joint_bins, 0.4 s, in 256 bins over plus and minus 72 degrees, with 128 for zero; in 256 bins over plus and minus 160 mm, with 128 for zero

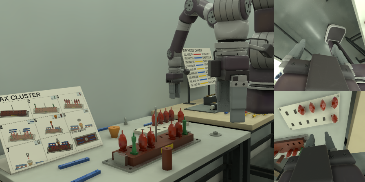R joints 56 21 31 99 2 30 -16, 269 -489 1002, 1 1 -100, -66 -75 -1, 37. L joints 51 0 24 120 1 36 -52, 240 408 1093, 1 -1 -100, 0 -100 1, 94. Torso joints 804. Base. Camera 425 1041 1222, 3 -99 -12, -100 -3 -3

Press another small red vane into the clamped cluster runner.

142 149 128 110 128 125 114 100 128 128 128 128 128 128 128 255 128 128 128 128
